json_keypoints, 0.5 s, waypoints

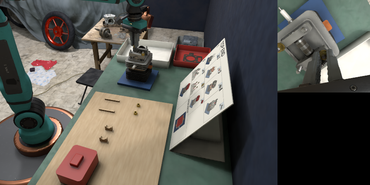R 620 96 961, 0 0 -100, -70 71 0, 12. Camera 544 -861 1442, 8 77 -63, 100 -10 0
{"arm": {"points": [620.0, 95.9, 1080.9, 631.1, 84.1, 960.9, 608.4, 107.2, 960.9]}}

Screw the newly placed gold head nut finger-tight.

{"arm": {"points": [620.0, 95.5, 1080.6, 613.7, 84.1, 960.6, 625.6, 107.6, 960.7]}}
